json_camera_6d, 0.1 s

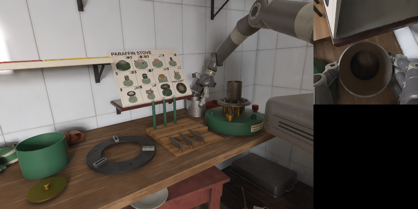R 250 -20 1083, -39 90 17, -14 -25 96, 112, tips 0 -70 176, 30 59 178, 0 65 178, -30 60 178. Base. Camera 355, -6 -97 -25
{"arm": {"position": [0.250, -0.020, 1.083], "rotation": [-0.909, -0.351, -0.225, -0.142, -0.245, 0.959], "gripper": 0.112, "thumb": [0.000, -0.070, 0.176], "index": [0.030, 0.059, 0.178], "middle": [0.000, 0.065, 0.178], "ring": [-0.030, 0.060, 0.178]}, "base": [0.000, 0.000, 0.000]}

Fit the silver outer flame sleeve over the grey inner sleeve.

{"arm": {"position": [0.250, -0.020, 1.083], "rotation": [-0.909, -0.352, -0.224, -0.142, -0.245, 0.959], "gripper": 0.097, "thumb": [0.000, -0.051, 0.177], "index": [0.030, 0.049, 0.178], "middle": [0.000, 0.050, 0.178], "ring": [-0.030, 0.049, 0.177]}, "base": [0.000, 0.000, 0.000]}
